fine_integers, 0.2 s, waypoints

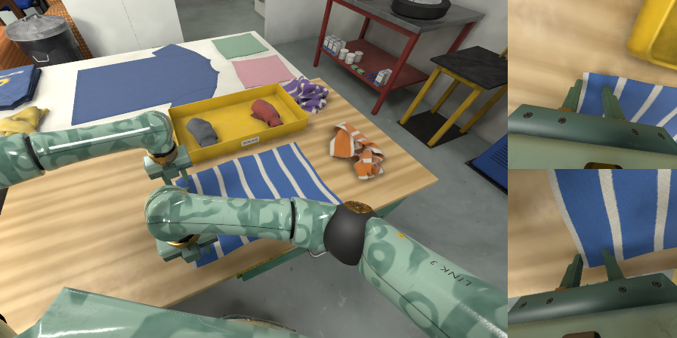R 265 174 872, 0 0 -100, 55 -84 0, 36. L 451 299 870, 1 0 -100, 56 -83 0, 36. Base. Head 10 52. Camera 127 13 1406, 61 11 -79, 17 -99 0
26544,17413,87188,30072,8945,-15,3600,45093,29864,87037,-30004,-9277,-137,3575,0,0,0,1734,9071

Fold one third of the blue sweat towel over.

26544,17413,86388,30073,8938,-9,3600,45093,29864,86437,-30007,-9279,-164,3575,-9,11,-8,1730,9072
